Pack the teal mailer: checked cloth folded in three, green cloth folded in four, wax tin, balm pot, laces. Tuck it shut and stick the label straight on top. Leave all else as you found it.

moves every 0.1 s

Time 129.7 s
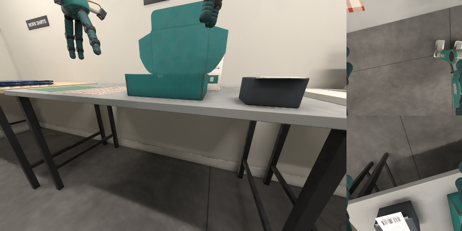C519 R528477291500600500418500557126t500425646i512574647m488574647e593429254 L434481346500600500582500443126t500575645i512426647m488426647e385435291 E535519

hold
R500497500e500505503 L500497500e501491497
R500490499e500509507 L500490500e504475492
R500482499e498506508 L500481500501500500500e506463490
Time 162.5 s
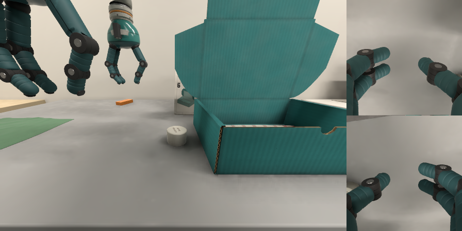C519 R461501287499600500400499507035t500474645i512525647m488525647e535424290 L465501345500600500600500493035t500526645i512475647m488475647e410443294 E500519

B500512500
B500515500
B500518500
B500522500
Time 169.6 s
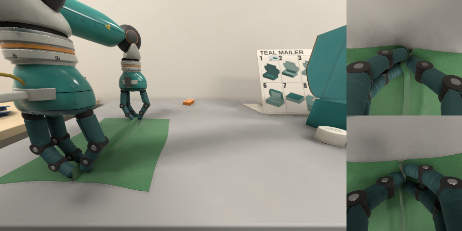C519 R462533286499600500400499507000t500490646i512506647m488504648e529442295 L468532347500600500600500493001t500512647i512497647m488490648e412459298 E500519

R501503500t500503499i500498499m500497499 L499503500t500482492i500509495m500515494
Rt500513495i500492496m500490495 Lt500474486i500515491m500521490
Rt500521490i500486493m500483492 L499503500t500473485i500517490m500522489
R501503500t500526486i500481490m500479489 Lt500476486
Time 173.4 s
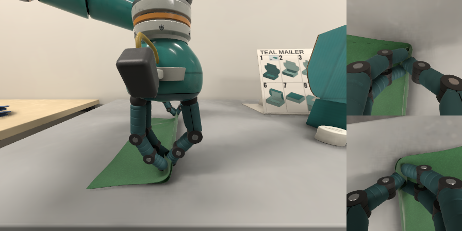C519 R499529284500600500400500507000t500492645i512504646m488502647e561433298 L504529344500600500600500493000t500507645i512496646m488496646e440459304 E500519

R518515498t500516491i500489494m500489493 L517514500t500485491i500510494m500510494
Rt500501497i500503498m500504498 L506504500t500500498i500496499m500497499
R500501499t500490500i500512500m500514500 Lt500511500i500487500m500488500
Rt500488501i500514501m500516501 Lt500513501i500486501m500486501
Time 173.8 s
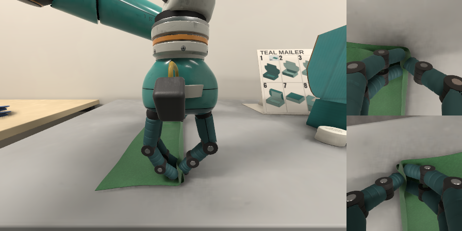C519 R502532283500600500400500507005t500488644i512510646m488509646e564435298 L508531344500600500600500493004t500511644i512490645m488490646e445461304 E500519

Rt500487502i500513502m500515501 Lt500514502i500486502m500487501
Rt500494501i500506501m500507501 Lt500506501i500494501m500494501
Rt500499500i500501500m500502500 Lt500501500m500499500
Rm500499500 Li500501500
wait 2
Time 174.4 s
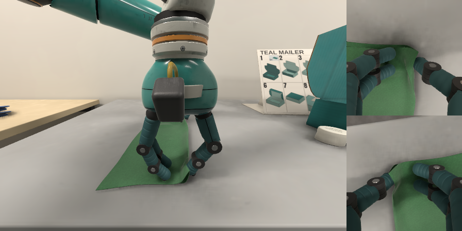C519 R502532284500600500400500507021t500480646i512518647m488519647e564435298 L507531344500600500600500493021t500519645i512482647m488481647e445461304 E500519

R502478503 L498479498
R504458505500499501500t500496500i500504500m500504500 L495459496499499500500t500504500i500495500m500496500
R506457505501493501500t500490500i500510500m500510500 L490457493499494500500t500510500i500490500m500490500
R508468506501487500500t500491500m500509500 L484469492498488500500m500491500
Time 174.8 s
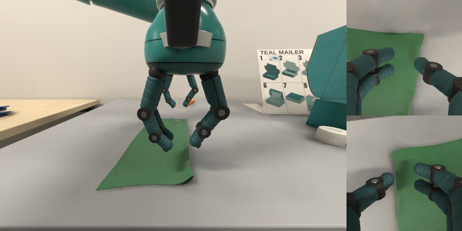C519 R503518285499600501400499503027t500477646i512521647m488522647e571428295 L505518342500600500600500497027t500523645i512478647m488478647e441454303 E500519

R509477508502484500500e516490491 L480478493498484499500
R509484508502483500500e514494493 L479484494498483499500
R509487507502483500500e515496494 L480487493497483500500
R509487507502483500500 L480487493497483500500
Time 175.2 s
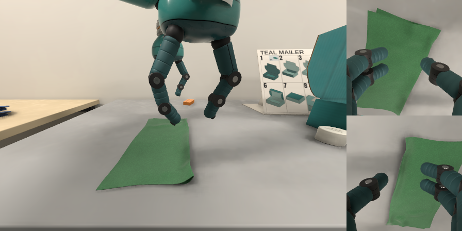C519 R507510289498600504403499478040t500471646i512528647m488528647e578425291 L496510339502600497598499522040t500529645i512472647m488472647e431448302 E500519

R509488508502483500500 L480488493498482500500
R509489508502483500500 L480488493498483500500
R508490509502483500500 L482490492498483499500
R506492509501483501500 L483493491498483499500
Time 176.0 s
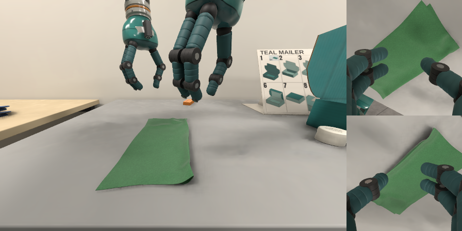C519 R512504298492599507427499432040t500471646i512528647m488528647e589428289 L482504331508599493573499568040t500529645i512472647m488472647e413444296 E500519

R500501513502483502500 L489502487498483498500e482496491
R500502513502483501500 L489502487497483498500e483496491
R500502513502483501500 L490501488498483498500
R500502514501482502500 L490502488498482498500
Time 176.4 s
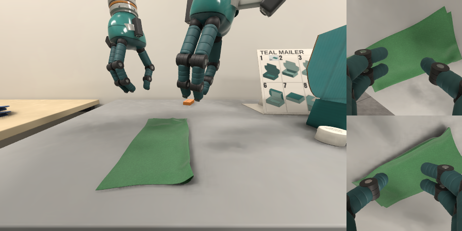C519 R512505303488599507447500415040t500471646i512528647m488528647e591431289 L477504325513599493553499585040t500529645i512472647m488472647e405443292 E500519

R500503513501483502500 L492503487498483498500
R500503513500483503500 L495504487497483498500
R500504513499483503500 L498504488497483498500
R500505512499483503500 L501504489497483498500
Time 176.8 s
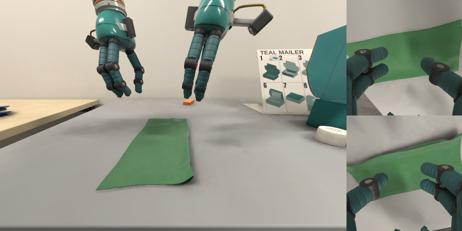C519 R511506309482598503471497404040t500471646i512528647m488528647e594436290 L475506320517598494528501596040t500529645i512472647m488472647e399443288 E500519

R499504512499483503500 L501504488497483498500
R499504511499484503500e500508503 L501504489497484498500
R499503507499490502500 L501503493498490499500
L500501498
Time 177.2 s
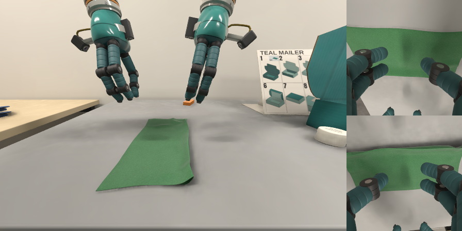C519 R511508313478598497493495400040t500471646i512528647m488528647e594440292 L476508316521598494507504600040t500529645i512472647m488472647e396443286 E500519

hold
hold
R499502500 L501502500
R495514500501501499500 L504514501500502500500
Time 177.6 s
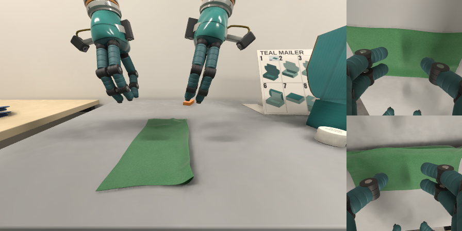C519 R511508313478598497493495400040t500471646i512528647m488528647e594440292 L476508316521598494507505600040t500529645i512472647m488472647e396443286 E500519

R490528501501503499500 L508528503500503500500
R488534501500503499500 L509534504501504501500
R488533501500503500500 L509534503501503501500
R490532500 L508531500500502500500
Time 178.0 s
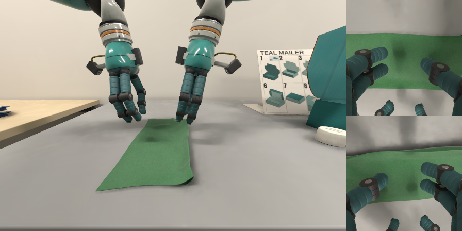C519 R506521314479598498489496401040t500471646i512528647m488528647e589447296 L479522317520598493512504599040t500529645i512472647m488472647e400450291 E500519

R493529500 L506527499
R495522499 L504520499
R497514499 L503513499
R498508500 L502508499
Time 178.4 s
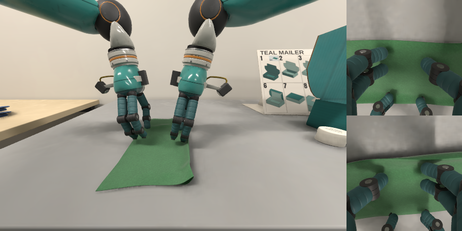C519 R503531313479598498488496401040t500471646i512528647m488528647e586453298 L481531316520598493513505599040t500529645i512472647m488472647e402455293 E500519

L501505500
R500502500 L500503500
R500502500 L500503499
R500503500 L501503499
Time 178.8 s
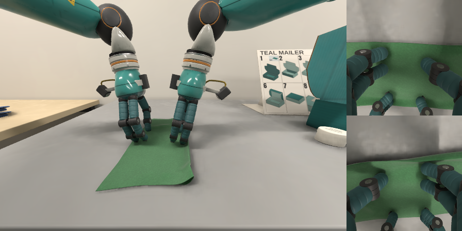C519 R503533313479598498488496401040t500471646i512528647m488528647e585453298 L482532316520598493513504599040t500529645i512472647m488472647e402456293 E500519

R499503500 L501504500
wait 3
Li500499501
Rt500505500i500496501m500494500 Lt500496501i500504501m500505500
hold
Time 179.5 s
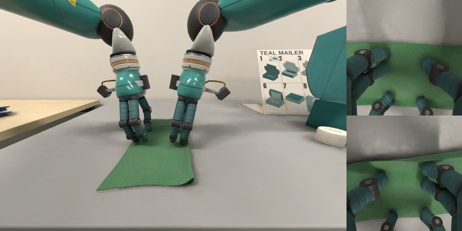C519 R503533314479598498488496401039t500472646i512528646m488527647e585454299 L482533316520598493513504599039t500528645i512472646m488473647e403456293 E500519

Rt500505500i500495500 L500503499t500495500i500505500m500505500
R500503501t500505500i500495500m500494500 Lt500494500i500505500m500505500
Rt500505500i500495500m500494500 L499503500t500494500i500505500m500505500
Rt500505500m500494500 Lt500495500i500505500m500505500
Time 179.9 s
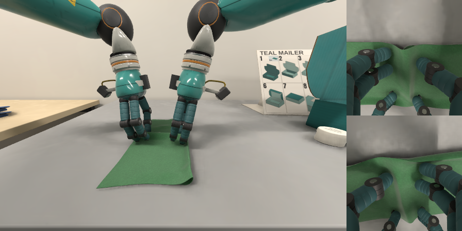C519 R503533313479598498488495401028t500478645i512526647m488520647e585454299 L482532316520598493513504599028t500523646i512477646m488479647e403456293 E500519

Rt500505500i500495500m500494500 Lt500494500i500505500m500505500
Rt500505500i500495500m500494500 Lt500494500i500505500m500505500
Rt500505500i500495500m500494500 L499504501t500494500m500505500
Rt500505500i500498500m500494500 Lt500494500i500504501m500505500
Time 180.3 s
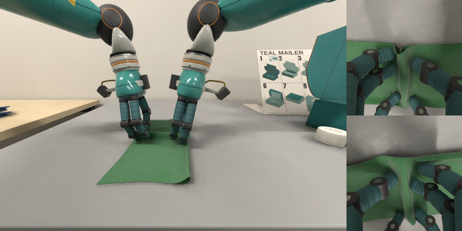C519 R503533313479598498488495401018t500484645i512524647m488513647e585454299 L482532316520598493513504599016t500516646i512481646m488485647e403456293 E500519

Rt500505500i500500499m500494500 Lt500494500i500504501m500505500
Rt500505500i500501500m500494499 Lt500494500m500505500
Rt500505500m500493499 Lt500494500i500504500m500505500
Rt500505500i500501501m500494500 L500503501t500494500i500505500m500505500
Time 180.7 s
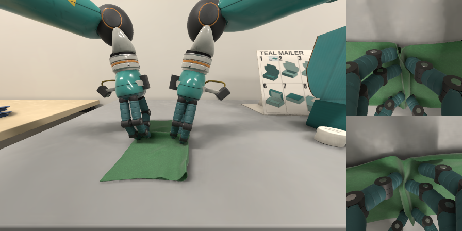C519 R503533314479598498488496401010t500489646i512525646m488507647e585454299 L482532316520598493513505599005t500510646i512484646m488490647e403456293 E500519

Rt500505500m500494500 Lt500494500m500505500
Rt500506500m500494500 Lt500494499i500504500m500506499
Rt500506499 Lt500494499i500504500m500508499
Rt500507499m500496498 Lt500498499i500505500
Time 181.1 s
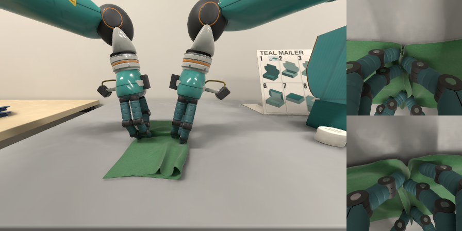C519 R503533314479598499488496401007t500492647i512526647m488506649e585454299 L482532316520598493513504599000t500506646i512487646m488492648e403456293 E500519

Rt500510495i500494498m500490495 Lt500496498i500501500m500504498
Rt500518490i500486496m500482491 L499504500t500486493i500509497m500512494
Rt500525484i500480494m500475487 Lt500477487i500515493m500518490
Lt500473484i500519492m500522489
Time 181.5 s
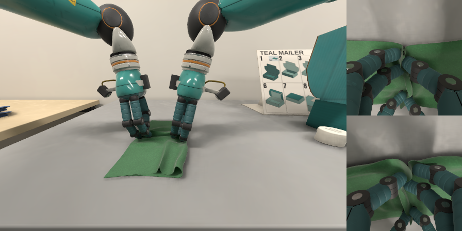C519 R503533314479598499488496401000t500495645i512515644m488506648e585454299 L482532316520598493513504599000t500506646i512488646m488493648e403456293 E500519

Ri500491497 Li500518492
Rt500524485
Rt500524486 L498502500
hold
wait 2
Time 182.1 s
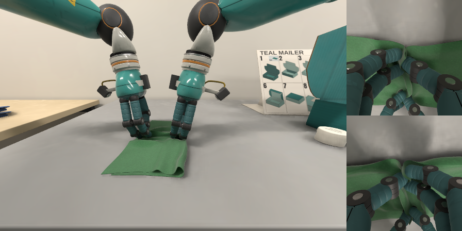C519 R503533314479598499488496401000t500496645i512509642m488506648e585454299 L482532316520598493513504599000t500505646i512490646m488493648e403456293 E500519

R501492500 L499493500
R500482500499501499500 L500483500
R499474500i500496499 L501475500500499501500m500521489
R499471500 L501471500
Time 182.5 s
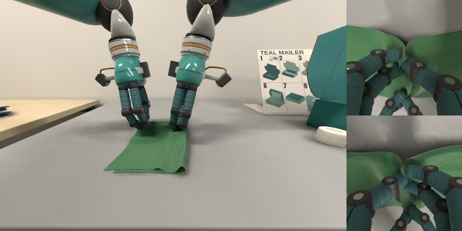C519 R502524314479598498487496401000t500497645i512509642m488507649e586450298 L483524316520598493512504599000t500504646i512490646m488494647e403453293 E500519

R500465500t500518490i500500501m500479490 L500465500
R500460500t500512494i500504502m500483493e502478494 L500459500e499489497
R500456499t500511495i500505502m500484494e501476493 L500457499
R501456497m500484493e502479492 L501457496500499500500e501474494
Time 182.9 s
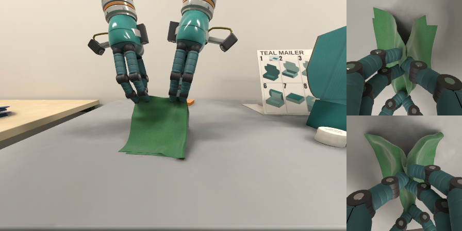C519 R503507313479598498487496401000t500497645i512513644m488507649e587442295 L483507316520598494512504599000t500504646i512489646m488494647e402447291 E500519

R504456492500498500500e505480491 L505456491500498500500e502471492
R507457486500496500500t500512494e509481489 L507457484500497500500
R510455481500495500500e509479487 L510455478500495500500
R512458477499494499500e511481486 L512458473500494500500
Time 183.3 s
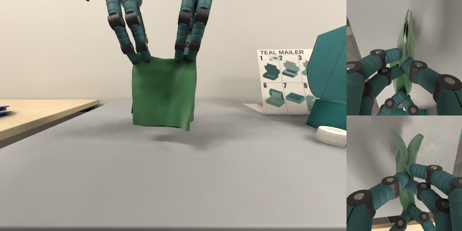C519 R506487307480598497493496400000t500497645i512514644m488507649e590432291 L486487308520598495505504600000t500504646i512489646m488494647e403434287 E500519

R512459475499494500500t500513493i500499499m500483492e511483486 L512459472499494500500
R511461478500494500500t500515492i500497499m500481491e510484486 L511461474499495500500
R507476487t500517490i500495498m500479490 L507477483500497500500
R503494495t500520489i500494498m500478489 L503494494
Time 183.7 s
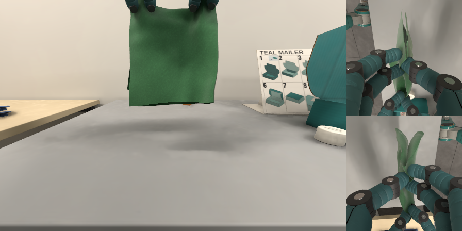C519 R510474299480598496500496400000t500497645i512511643m488507649e594426285 L490474299520598497499503600000t500504646i512489646m488494647e405426285 E500519

Rt500518490i500496499
R500501501499500500500t500512494i500503501m500483492 L500501501499500500500
Rt500511495m500484493
L500500500
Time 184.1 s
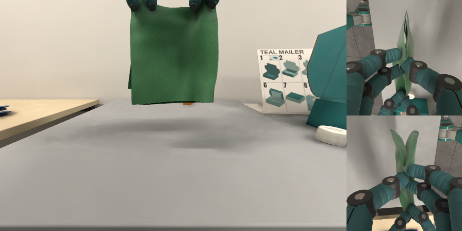C519 R510474299480598496500495400000t500498645i512512644m488507649e594426285 L490474299520598496499504600000t500504646i512489646m488494647e405426284 E500519

hold
hold
Rt500511494
hold
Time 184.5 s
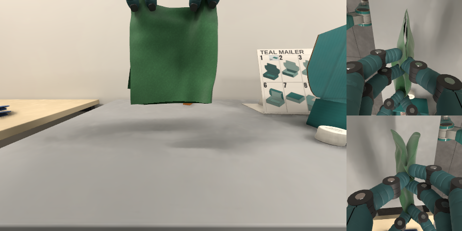C519 R510474299480598495500495400000t500498645i512513644m488508649e594426285 L490474299520598496499504600000t500504646i512489646m488494647e405426284 E500519

hold
hold
hold
hold
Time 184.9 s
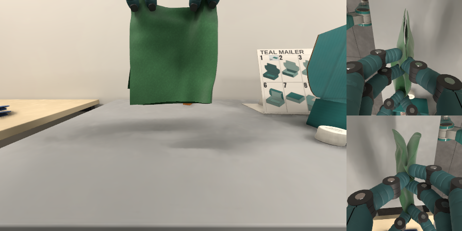C519 R510474299480598495500495400000t500498645i512513644m488508649e594426285 L490474299520598496499504600000t500504646i512489646m488494647e405426284 E500519

hold
hold
hold
hold
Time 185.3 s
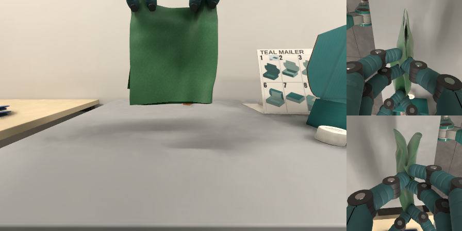C519 R510474299480598495500495400000t500498645i512513644m488508649e594426285 L490474299520598496499504600000t500504646i512489646m488494647e405426284 E500519

hold
hold
hold
hold
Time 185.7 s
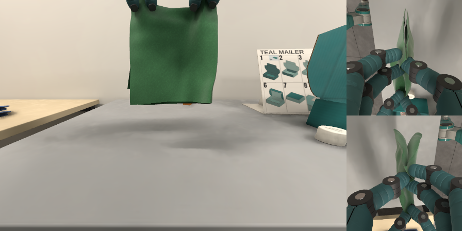C519 R510474299480598495500495400000t500498645i512513644m488508649e594426285 L490474299520598496499504600000t500504646i512489646m488494647e405426284 E500519

hold
hold
hold
B500498500
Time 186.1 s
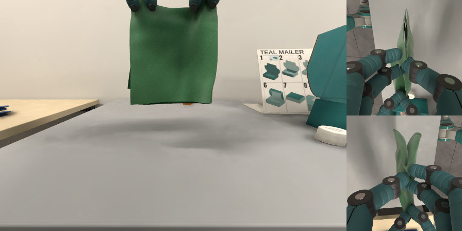C519 R510474299480598495500495400000t500498645i512513644m488508649e594426285 L490474299520598496499504600000t500504646i512489646m488494647e405426284 E500519

B500495500
B500492500
R501500500 B500490500
L500500500 B500487500
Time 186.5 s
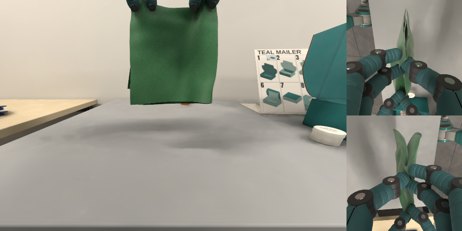C519 R510474299480598495500495400000t500498645i512513644m488508649e594426285 L490474299520598496499504600000t500504646i512489646m488494647e405426284 E500519

B500485500
B500482500
B500480500
B500478499
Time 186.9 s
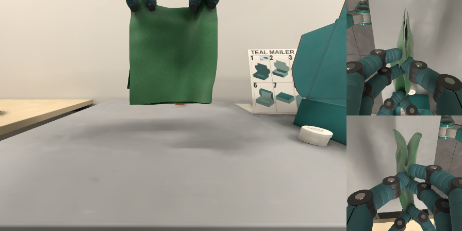C519 R510474299480598495500495400000t500498645i512513644m488508649e594426285 L490474299520598496499504600000t500504646i512489646m488494647e405426284 E500519

B500476499
B500474500
B500472500
B500470500
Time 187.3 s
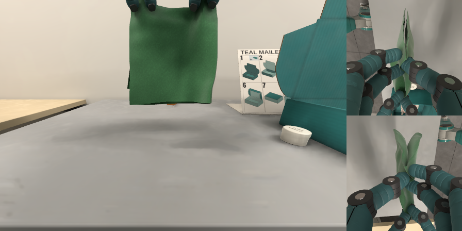C519 R510474299480598495500495400000t500498645i512513644m488508649e594426285 L490474299520598496499504600000t500504646i512489646m488494647e405426284 E500519

B500468500
B500467500
B500466499
B500464499
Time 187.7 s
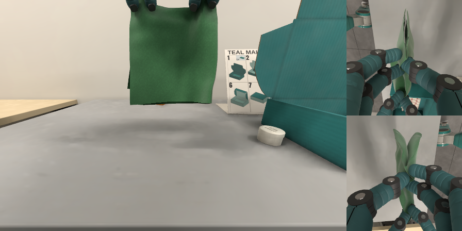C519 R510474299480598495500495400000t500498645i512513644m488508649e592426285 L490474299520598496499504600000t500504646i512489646m488494647e403426284 E500519

B501463500
B501462500
B500461499
B500461499
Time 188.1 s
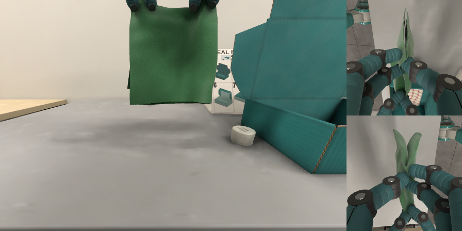C519 R510474299480598495500495400000t500498645i512513644m488508649e594426285 L490474299520598496499504600000t500504646i512489646m488494647e405426284 E500519

B500461500
B500461500
B500460500
B500460499
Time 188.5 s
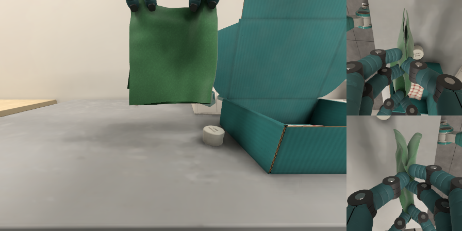C519 R510474299480598495500495400000t500498645i512513644m488508649e592426285 L490474299520598496499504600000t500504646i512489646m488494647e403426284 E500519

B500461499
B500462500
B500462500
B500462500
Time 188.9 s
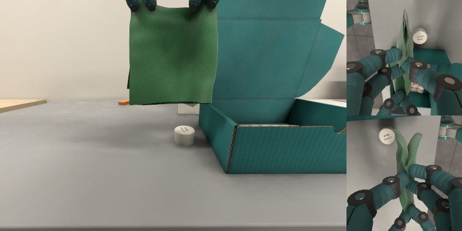C519 R510474299480598495500495400000t500498645i512513644m488508649e592426285 L490474299520598496499504600000t500504646i512489646m488494647e403426284 E500519

B500463499
B500465499
B500467500
B500468500
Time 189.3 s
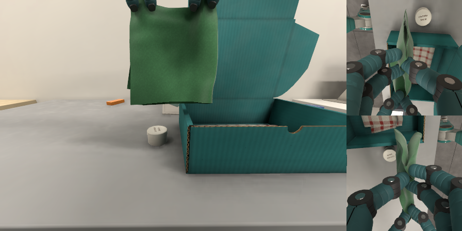C519 R510474299480598495500495400000t500498645i512513644m488508649e594426285 L490474299520598496499504600000t500504646i512489646m488494647e405426284 E500519

B500469500
B500471500
B501473500
B501474499
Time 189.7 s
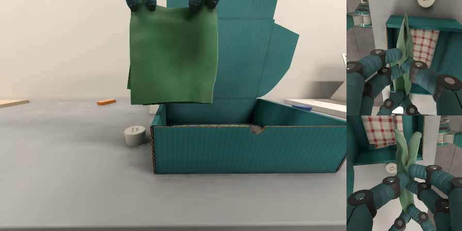C519 R510474299480598496500495400000t500498645i512513644m488508649e593426285 L490474299520598496499504600000t500504646i512489646m488494647e404426284 E500519

B500476499
B500479500
B500481500
B500483500
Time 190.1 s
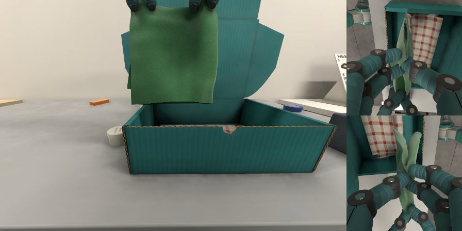C519 R510474299480598495500495400000t500498645i512513644m488508649e593426285 L490474299520598496499504600000t500504646i512489646m488494647e404426284 E500519

B500486500
B500489500
B500491500
B500493500
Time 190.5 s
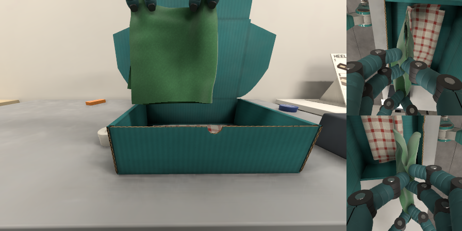C519 R510474299480598495500495400000t500498645i512513644m488508649e594426285 L490474299520598496499504600000t500504646i512489646m488494647e405426284 E500519

hold
hold
hold
hold
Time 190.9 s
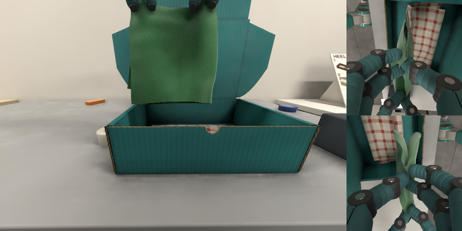C519 R510474299480598495500495400000t500498645i512513644m488508649e594426285 L490474299520598496499504600000t500504646i512489646m488494647e406426284 E500519

hold
hold
hold
hold
